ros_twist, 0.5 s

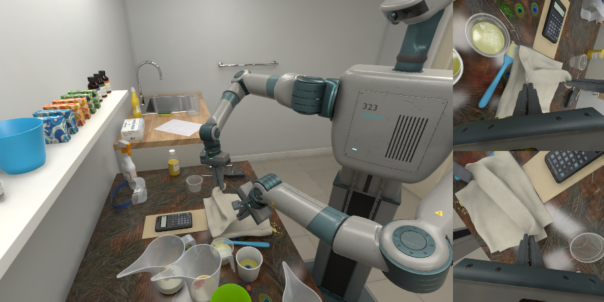R 156 -549 870, -2 18 -98, 6 -98 -18, 4. L 278 -367 881, -25 -47 -85, -26 -81 53, 3. Camera 862 -38 1508, -73 -50 -46, -56 83 0

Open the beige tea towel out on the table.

right_twist: {linear: {x: -0.018, y: 0.026, z: -0.045}, angular: {x: 0.00, y: -0.01, z: 0.00}}
right_gripper: {position: 0.017}
left_twist: {linear: {x: -0.016, y: 0.022, z: -0.057}, angular: {x: 0.06, y: -0.07, z: 0.00}}
left_gripper: {position: 0.017}
